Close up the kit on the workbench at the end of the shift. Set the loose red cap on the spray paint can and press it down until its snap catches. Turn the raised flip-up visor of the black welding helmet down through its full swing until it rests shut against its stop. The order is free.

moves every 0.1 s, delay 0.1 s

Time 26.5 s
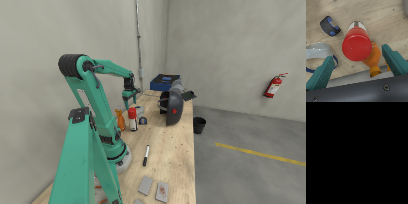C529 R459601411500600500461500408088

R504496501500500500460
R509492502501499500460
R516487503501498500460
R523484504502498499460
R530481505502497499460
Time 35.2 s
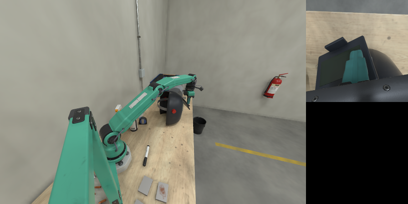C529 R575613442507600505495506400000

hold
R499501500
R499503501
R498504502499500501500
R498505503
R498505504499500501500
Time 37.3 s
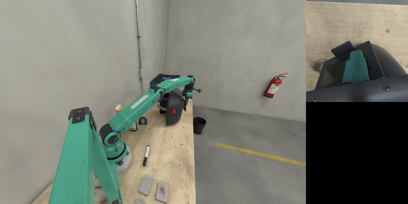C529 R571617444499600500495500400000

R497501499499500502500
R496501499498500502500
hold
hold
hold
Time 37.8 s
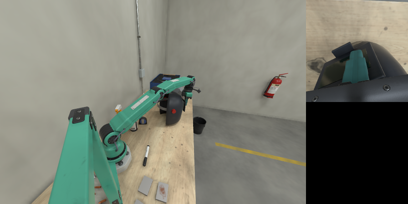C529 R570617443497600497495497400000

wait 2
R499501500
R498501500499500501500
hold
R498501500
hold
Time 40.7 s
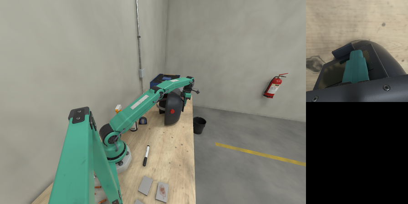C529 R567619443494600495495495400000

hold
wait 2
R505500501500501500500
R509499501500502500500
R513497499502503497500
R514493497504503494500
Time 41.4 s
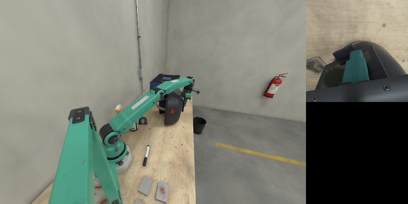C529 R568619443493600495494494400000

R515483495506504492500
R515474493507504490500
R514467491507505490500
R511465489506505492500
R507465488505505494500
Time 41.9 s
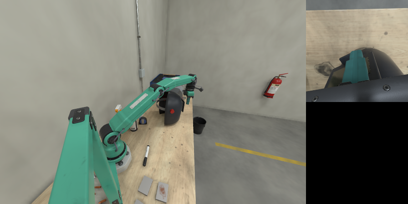C529 R574612441505600503489504401000

R503465487504505495500
R501466487503505496500
R500468487503505496500
R500478490
R500489495501502499500
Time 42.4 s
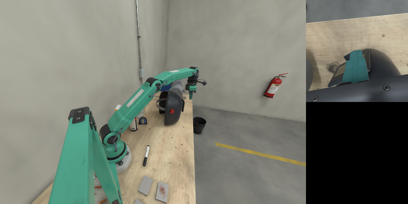C529 R576597435513599509482511402000

R500497498
hold
hold
R499491494500502500540
R497483488500503500540
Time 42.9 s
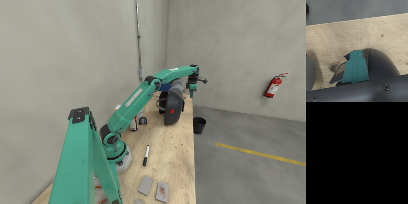C529 R576594434514599509480512403000

R495477481500505501540
R492478477499505502540
R489478474499505503540
R487479472499505503540
R484480471499505502540
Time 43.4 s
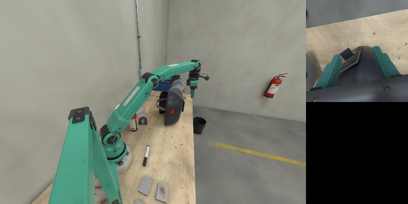C529 R573585425512599508473511404069

R483482470499505502531
R482483471499505502500
R481485472499505503500
R480486473498505504500
R479487473498505504500
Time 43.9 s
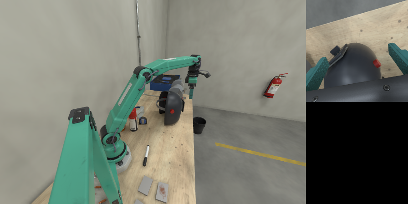C529 R566578413510599506466509406110

R478488474498505504500
R477488475498505505500
R476489475498505505500
R475489475498505504500
R477491478498505503500
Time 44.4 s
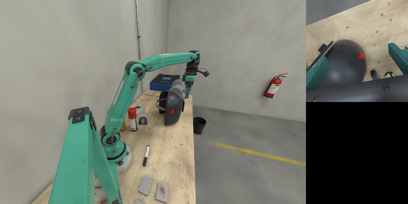C529 R556573402504600502458503409110

R479493482499504503500
R483495486499503502500
R487497489499502502500
hold
R497499497
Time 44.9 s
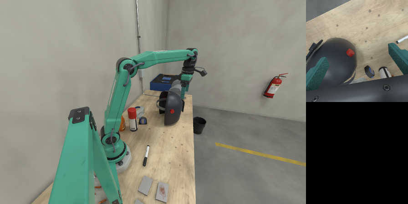C529 R548570395501600500454501411110

hold
hold
hold
hold
hold
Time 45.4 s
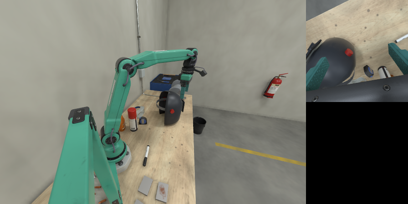C529 R548570395500600500454500411110

hold
hold
hold
hold
hold
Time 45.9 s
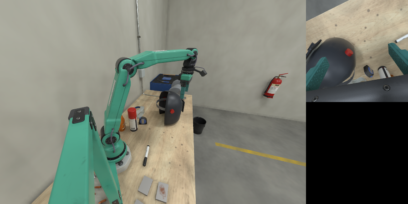C529 R548570395500600500454500411110

done
